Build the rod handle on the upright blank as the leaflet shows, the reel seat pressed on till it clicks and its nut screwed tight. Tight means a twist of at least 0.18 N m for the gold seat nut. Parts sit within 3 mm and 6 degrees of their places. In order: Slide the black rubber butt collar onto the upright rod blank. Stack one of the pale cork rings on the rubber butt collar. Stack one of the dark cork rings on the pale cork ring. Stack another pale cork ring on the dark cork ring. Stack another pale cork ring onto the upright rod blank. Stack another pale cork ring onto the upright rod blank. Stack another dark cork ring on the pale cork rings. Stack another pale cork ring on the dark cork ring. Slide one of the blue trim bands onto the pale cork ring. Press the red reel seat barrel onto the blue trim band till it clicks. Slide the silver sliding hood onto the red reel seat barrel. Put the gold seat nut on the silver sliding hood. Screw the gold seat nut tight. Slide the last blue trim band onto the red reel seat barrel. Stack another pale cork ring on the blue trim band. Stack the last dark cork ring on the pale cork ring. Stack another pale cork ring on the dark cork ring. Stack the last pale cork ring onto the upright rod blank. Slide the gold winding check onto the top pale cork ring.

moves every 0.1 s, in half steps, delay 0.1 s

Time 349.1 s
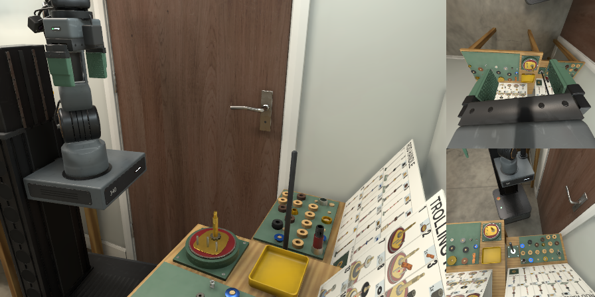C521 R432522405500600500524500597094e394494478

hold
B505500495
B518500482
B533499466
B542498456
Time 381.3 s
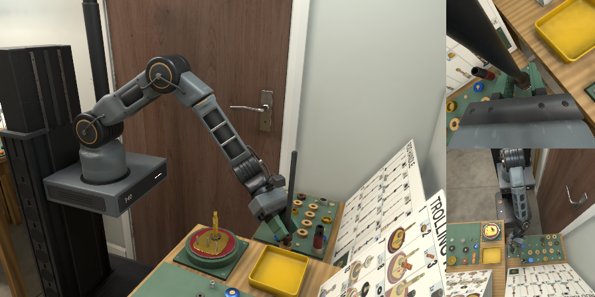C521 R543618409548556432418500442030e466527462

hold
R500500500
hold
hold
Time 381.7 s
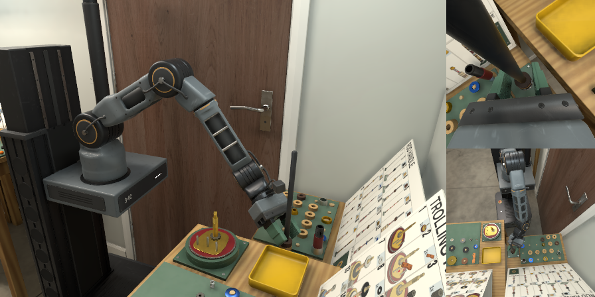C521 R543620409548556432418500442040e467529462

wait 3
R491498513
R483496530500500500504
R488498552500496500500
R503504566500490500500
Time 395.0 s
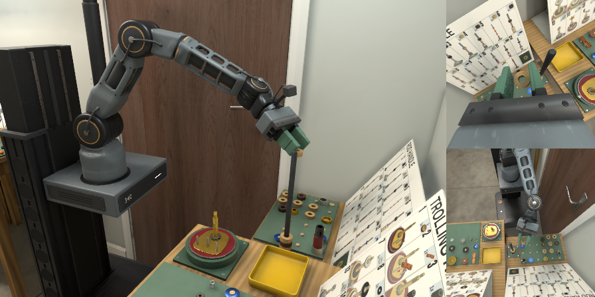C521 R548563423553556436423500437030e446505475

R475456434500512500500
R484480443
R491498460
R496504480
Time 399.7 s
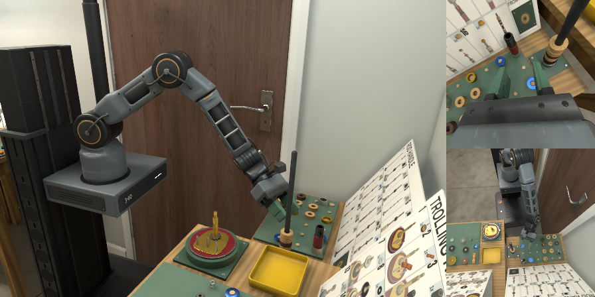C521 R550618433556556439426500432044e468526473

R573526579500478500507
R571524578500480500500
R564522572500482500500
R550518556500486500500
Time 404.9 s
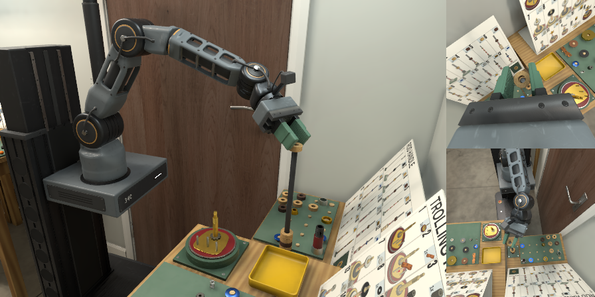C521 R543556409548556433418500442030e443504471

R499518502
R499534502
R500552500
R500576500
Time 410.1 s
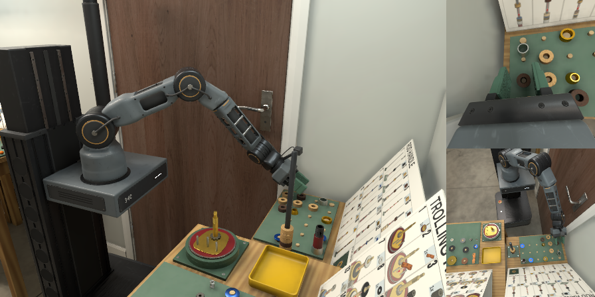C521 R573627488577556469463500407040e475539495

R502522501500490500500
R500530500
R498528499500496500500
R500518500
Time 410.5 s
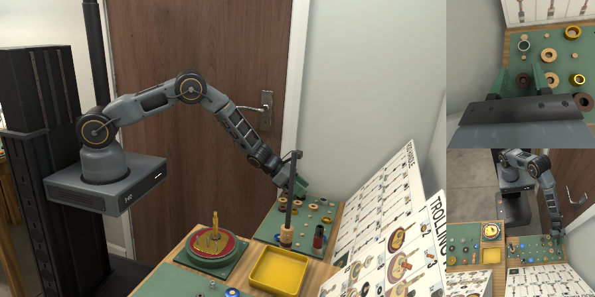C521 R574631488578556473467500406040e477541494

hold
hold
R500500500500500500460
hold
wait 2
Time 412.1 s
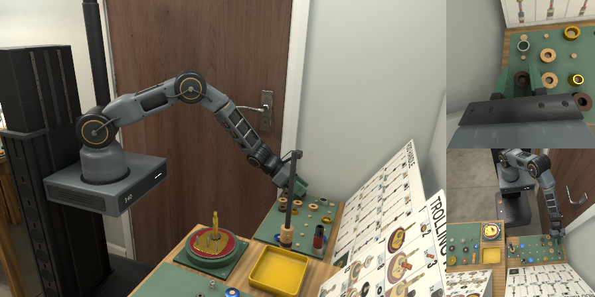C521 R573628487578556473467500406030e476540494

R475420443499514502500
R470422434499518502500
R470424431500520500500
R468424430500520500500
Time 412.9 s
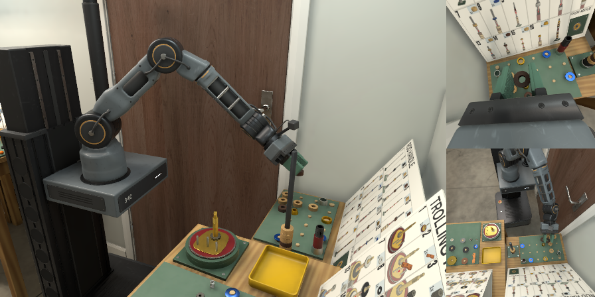C521 R561595461569556454445500417030e461516485

R470424431500518500500
R470424431500518500500
R468424430500520500500
R468424430500520500500
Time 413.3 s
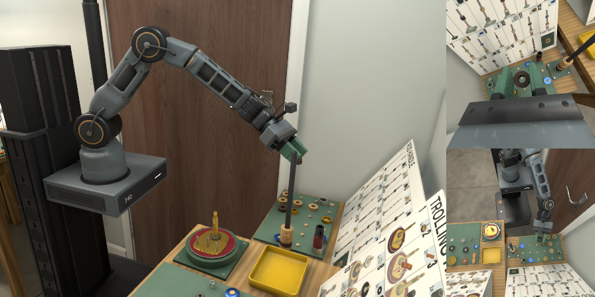C521 R554579446562556445434500425030e452509481

R468422430500520500500
R467422428500518500500
R468428426500518500500
R471436423500518500500
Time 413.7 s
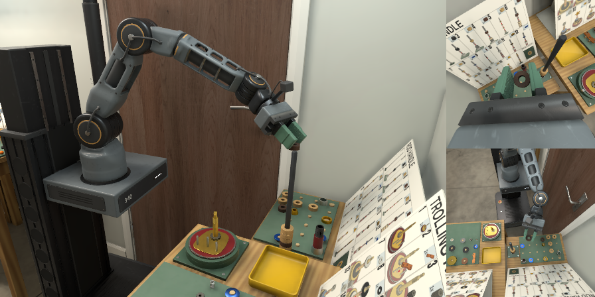C521 R547563431554556438424500435030e444503478

R477456417500514500500
R482476415500510500500
R490496430498506499500
R498506454
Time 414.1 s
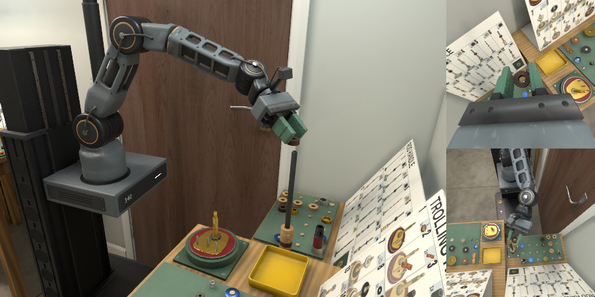C521 R543555414548556433418501442030e441503473

R502504479
R500502491
hold
hold
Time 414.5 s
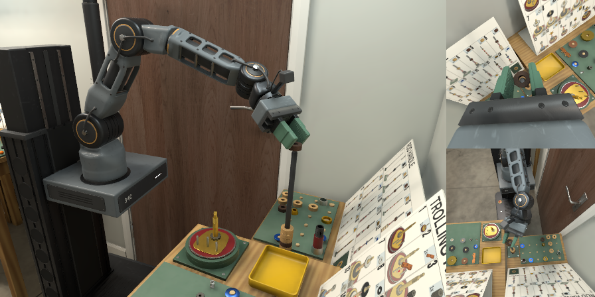C521 R543556409548556432418500443030e442504471

R501508503
R501518503
R501532503
R500546500
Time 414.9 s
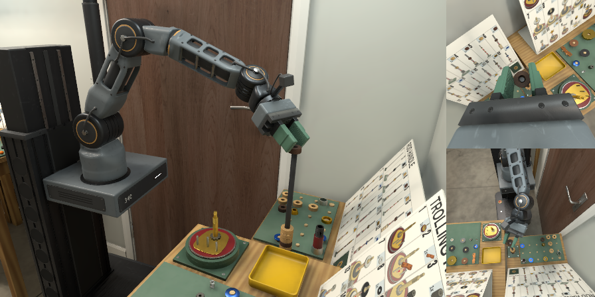C521 R543558409548556432418500443030e443504471

R497568501
R497588501
R499600502
R500606500
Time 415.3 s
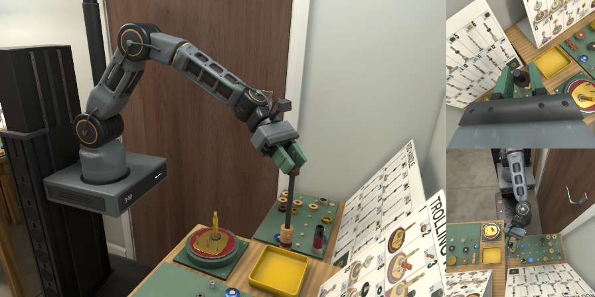C521 R543574409548556432418500443030e447507469

R500606500500500500500
R500602500
R499592502
R501582503
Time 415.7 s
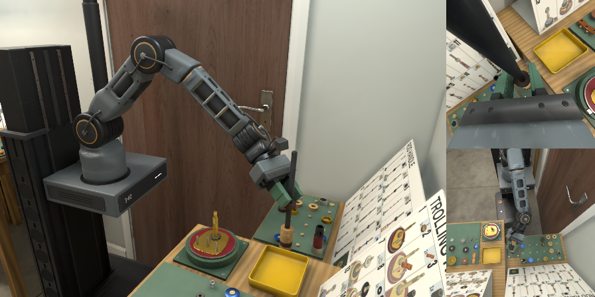C521 R543596409547556432418500443030e456514466

R501560503
R500538500502500501515
R500518500502500501510
hold
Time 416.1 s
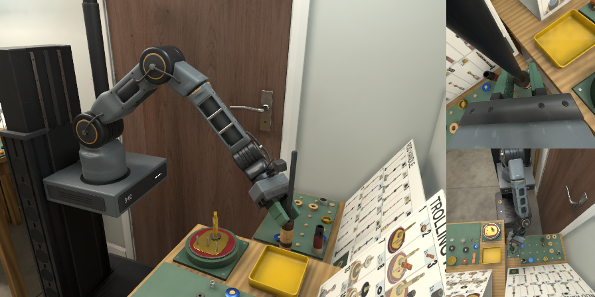C521 R543607410547556432418500443030e461521464

R500502500
hold
hold
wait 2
R490504515
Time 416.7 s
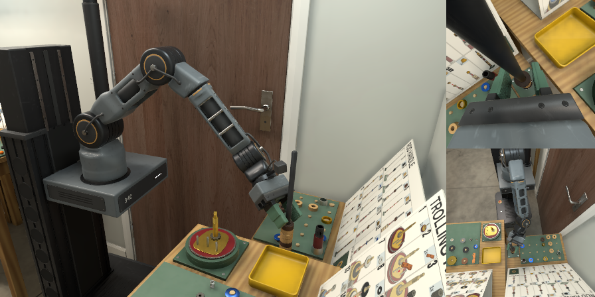C521 R543608410547556432418500443040e462521464

R481510533500498500504
R483514556500496500500
R497520572500492500500
R527526585500486500500
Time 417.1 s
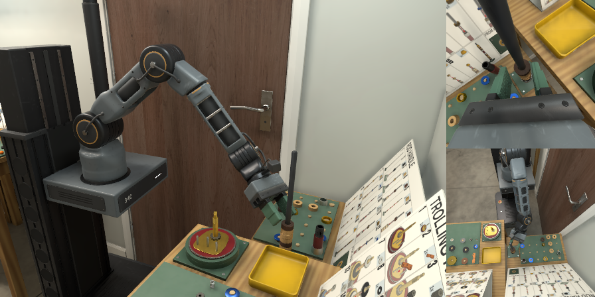C521 R540610416548556433419500442040e461519467

R555528588500482500500
R567528585500480500497
R570528584500480500500
R573526583500480500500
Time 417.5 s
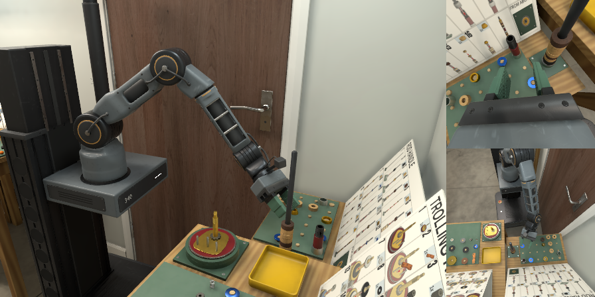C521 R550615434556556439426500433044e466524474

R574526584500480500507
R572526585500478500500
R570524584501478498500
R567524580501480498500
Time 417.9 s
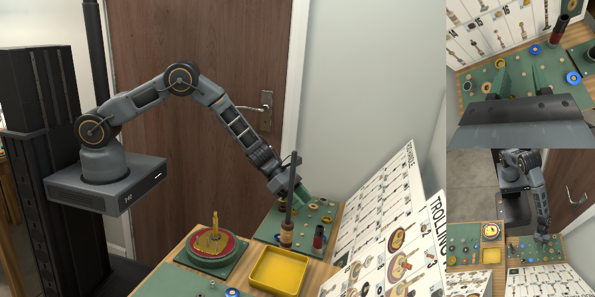C521 R565621452564556447437499423041e473533481

R562522573500482500500
R547518557500486500500
R530510538500490500500
R515504519
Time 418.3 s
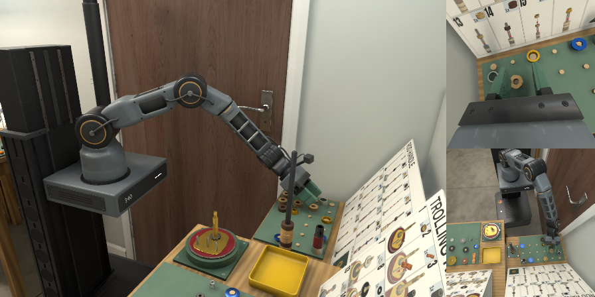C521 R577626467570556456447500415041e478543487

hold
hold
hold
hold
hold
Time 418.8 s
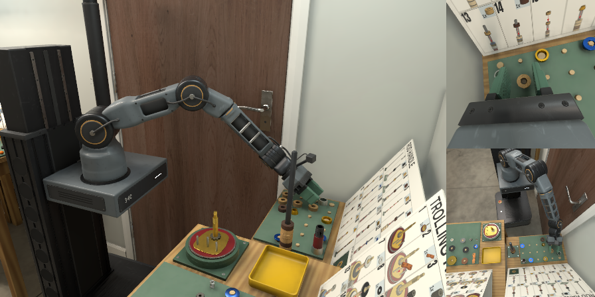C521 R579626470571556457449500414041e478544488

R499500497
hold
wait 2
R500514500
R500526500
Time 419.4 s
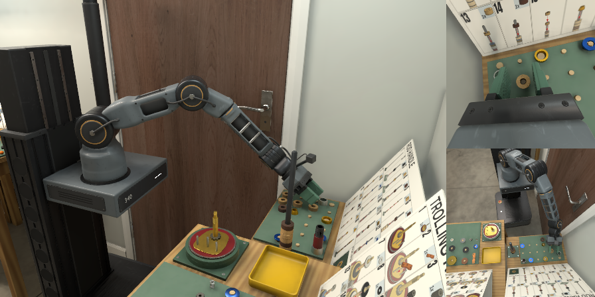C521 R579626470571556457449500414041e478544488

R500532500500498500500
R503524499
R501516498
hold
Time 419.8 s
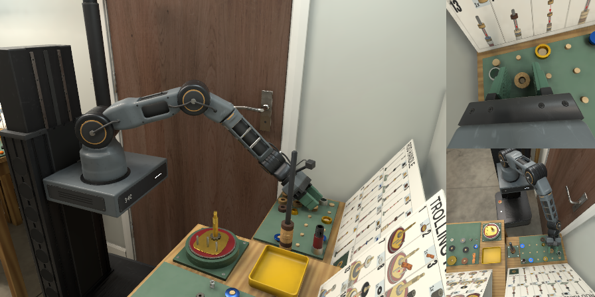C521 R579632470571556458449500414041e480548488

hold
R500500500500500500460
hold
R498502499
hold
R500500500
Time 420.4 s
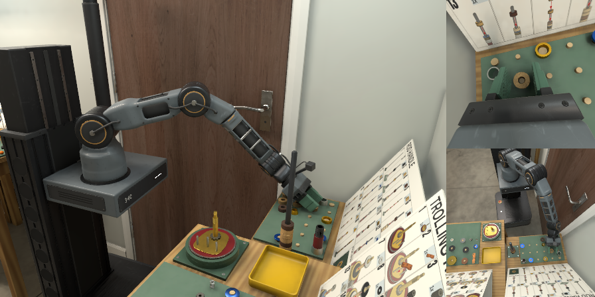C521 R579633469571556458449500414037e480549488

hold
hold
hold
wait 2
R498484499
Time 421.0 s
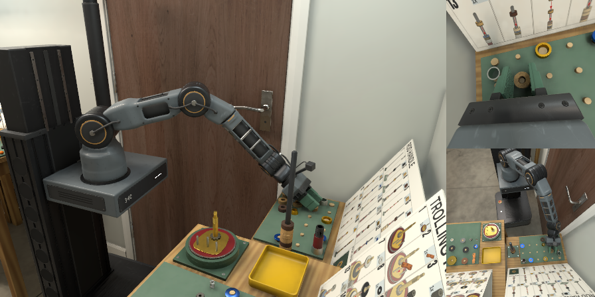C521 R579633469571556458449500414030e480549488

R496462496500502500500
R487436480500506500500
R478420464500508500500
R467412454502510501500
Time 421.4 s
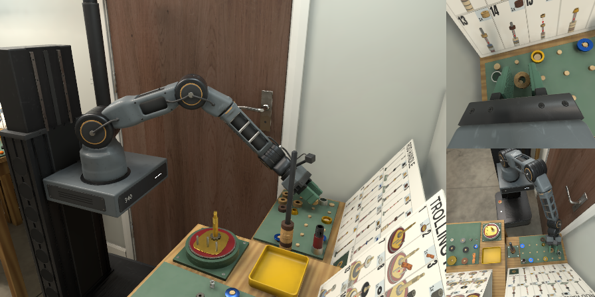C521 R578623467570556456447500415030e478543487

R461414449502512501500
R461418447500514500500
R462418445500516500500
R461416445500516500500
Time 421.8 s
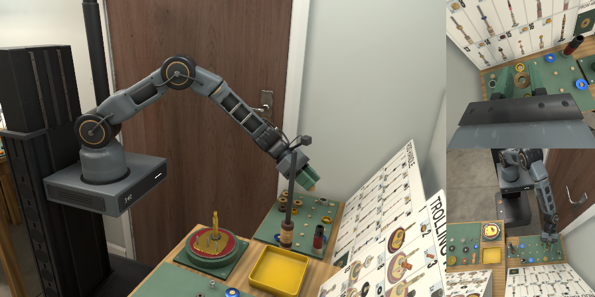C521 R570605456567556451440500420030e470528483

R459416444500514500500
R460416442499514502500
R461414440499514502500
R461414440500516500500
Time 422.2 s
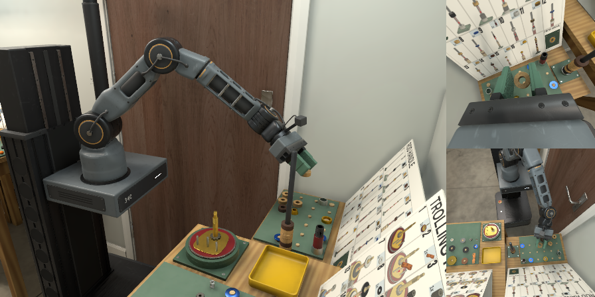C521 R561587444561556444432500427030e460516480

R460416442500516500500
R461416443500514500500
R464416442500514500500
R464420437500514500500
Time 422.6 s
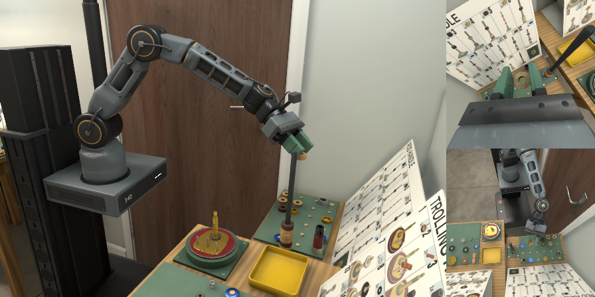C521 R553569432555556438425501434030e450508477

R464428433500514500500
R466448425500512500500
R472468421498508499500
R482490433
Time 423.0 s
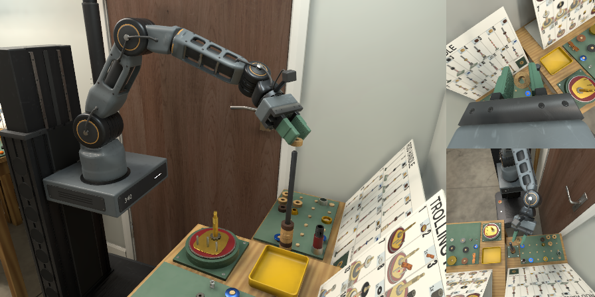C521 R545556417549556433419501441030e443504474

R489500454499502502500
R497504479
R499502493500502500500
R500500500
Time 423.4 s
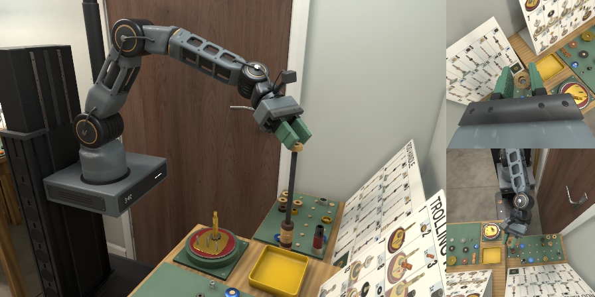C521 R544556409548556432418500442030e443504471

hold
hold
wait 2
R501500503
hold
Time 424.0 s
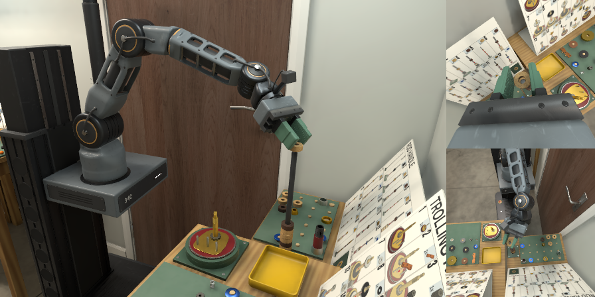C521 R544556409547556432418500443030e443504471

hold
hold
R498506499
R496514500
R496528498
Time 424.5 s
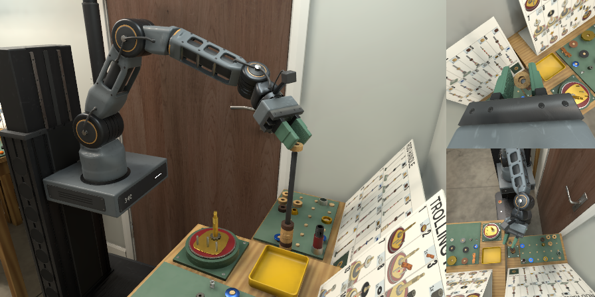C521 R544556409547556432418500443030e443504471

R498540499
R499562497
R501580498
R501594498
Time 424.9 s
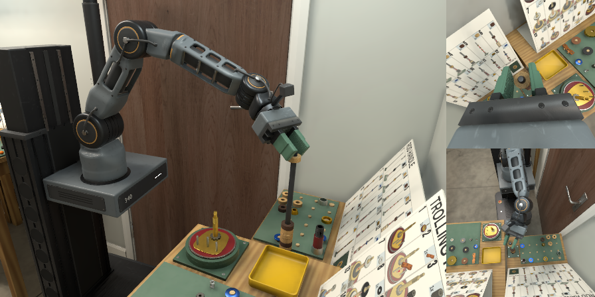C521 R543565409547556432418500443030e445506470

R498600499
R498602499
R498600499
R498594499
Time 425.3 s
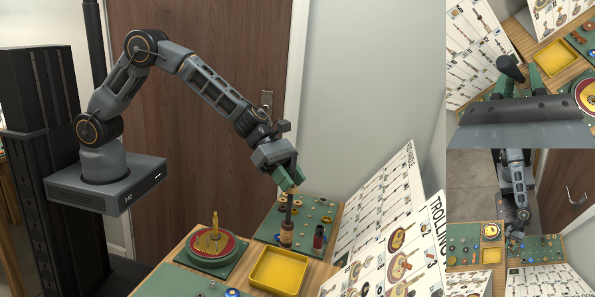C521 R543585409548556432418500442030e452511467

R498582499
R498560499
R498538499500500500515
R498518499500500500510
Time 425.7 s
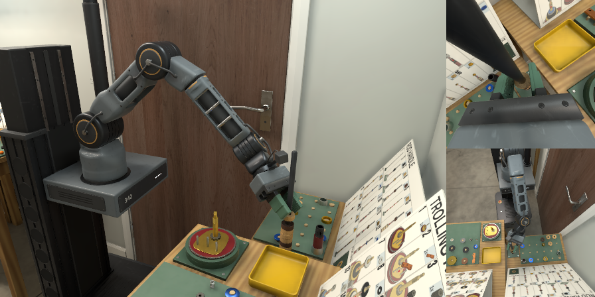C521 R543602409547556432418500443030e459518465

hold
hold
hold
hold
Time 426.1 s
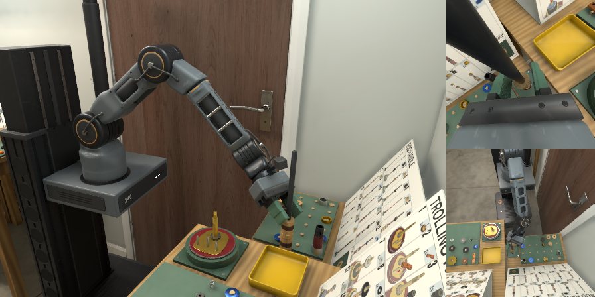C521 R543605409547556432418500443040e460520464

hold
hold
R493502514
R486506529500498500504
R479514543
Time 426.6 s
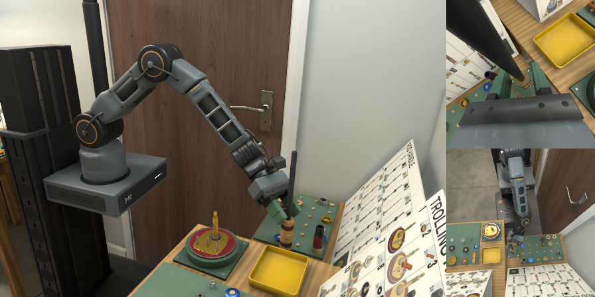C521 R542605411547556432418500443040e460519465

R479526552500496500500
R493546555500488500500
R510564552500482500497
R521572544500482500500
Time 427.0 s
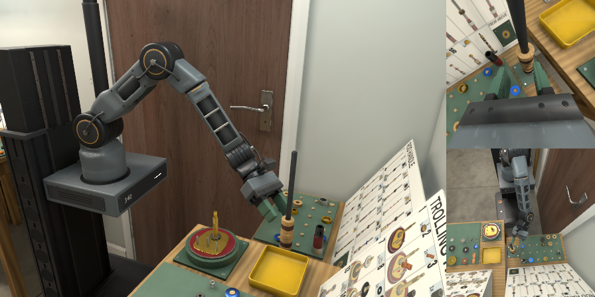C521 R539612421552556435422500438044e461518468

R522564538500484500500
R518548527500486500507
R514532516500490500500
R506516505
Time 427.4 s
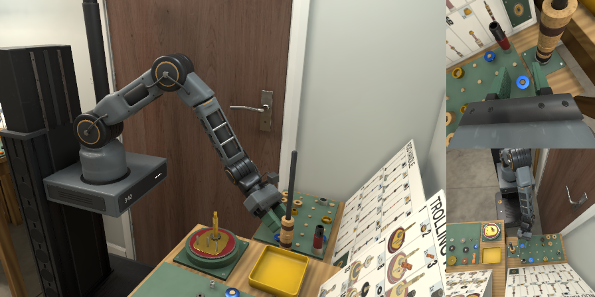C521 R543624428558556441429500429041e467526469

R502504501
hold
hold
R500500500
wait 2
R500514500
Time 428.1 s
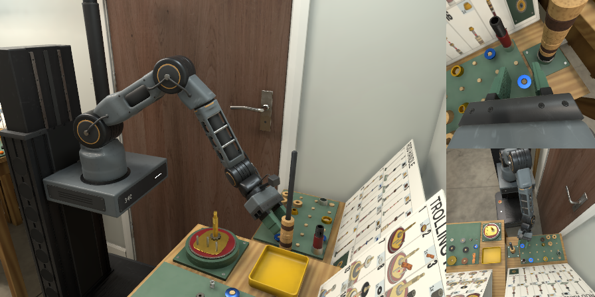C521 R544626429559556442430500429041e468528469

R500528500
R501532498
R498526499
R498514499
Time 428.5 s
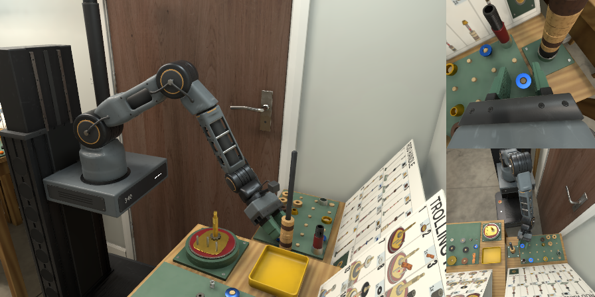C521 R544631429559556442430500429041e470531469

hold
hold
R500500500500500500460
hold
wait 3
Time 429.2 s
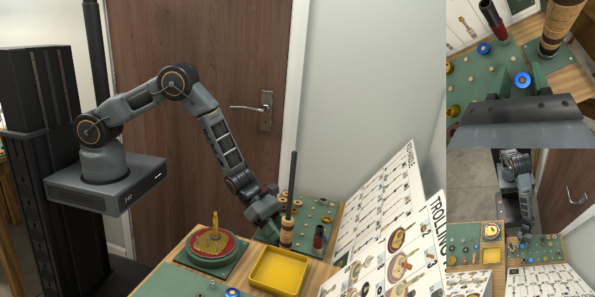C521 R544632429559556442430500429036e471532468

hold
hold
hold
R500484500
R500464500
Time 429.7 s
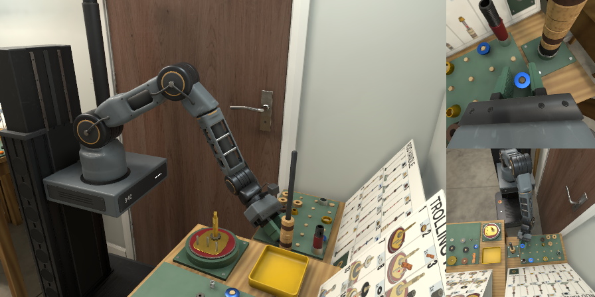C521 R544632429559556442430500429030e471532468

R498436499500502500500
R497414496500504500500
R496396494500506500500
R493392492500508500500
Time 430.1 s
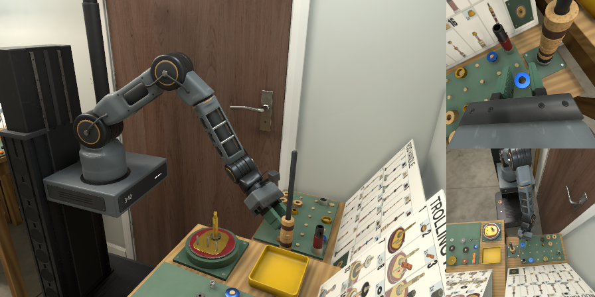C521 R544620428558556441429500430030e465524470

R489392490500508500500
R487394489500508500500
R491394487500508500500
R495392488500508500500
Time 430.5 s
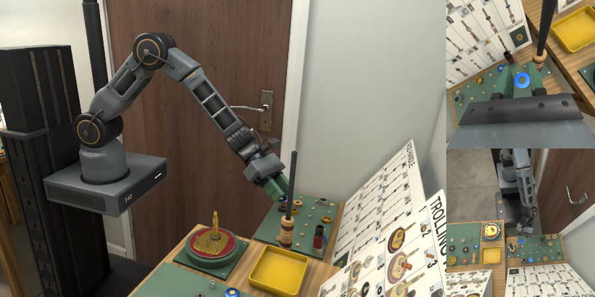C521 R542597427555556438425500434030e454511472

R496390491500508500500
R496390491500508500500
R498392486500508500500
R500400473500508500500
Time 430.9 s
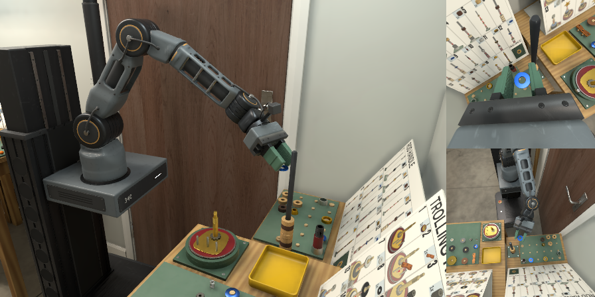C521 R540573425552556435422501438030e443503475

R507422450500508500500
R515448434
R517480439
R512498457
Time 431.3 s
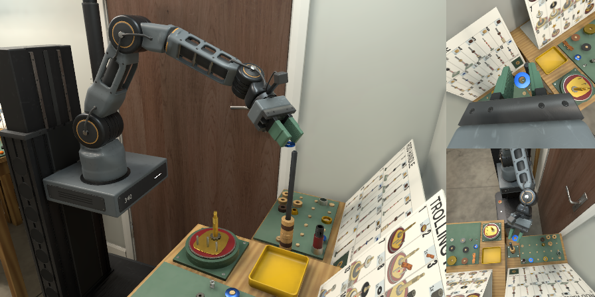C521 R542557415548556433419501442030e441502473

R506504479
hold
R500500500500502500500
hold
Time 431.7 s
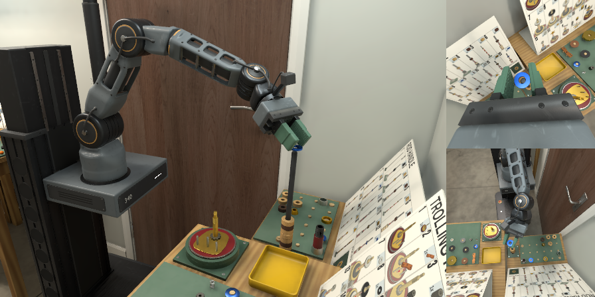C521 R544557409548556433419501442030e443504471

hold
R497502501
R497506501
hold
